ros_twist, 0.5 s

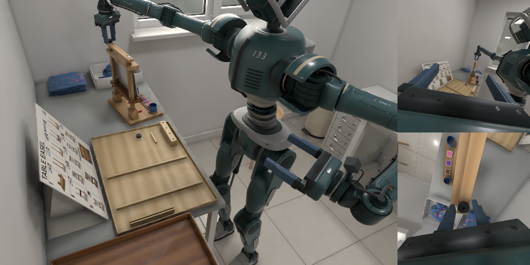R 396 -666 360, -1 0 -100, 86 51 -1, 38. L 301 380 443, 34 -93 14, -94 -35 0, 110. Base. Camera 750 706 876, -43 -66 -61, -86 51 6

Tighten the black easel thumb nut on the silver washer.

right_twist: {linear: {x: -0.001, y: 0.000, z: 0.000}, angular: {x: 0.00, y: 0.00, z: 1.16}}
right_gripper: {position: 0.038}
left_twist: {linear: {x: 0.000, y: 0.000, z: 0.000}, angular: {x: 0.00, y: 0.00, z: 0.00}}
left_gripper: {position: 0.110}
cmd_vel: {linear: {x: 0.000, y: 0.000}, angular: {z: 0.000}}
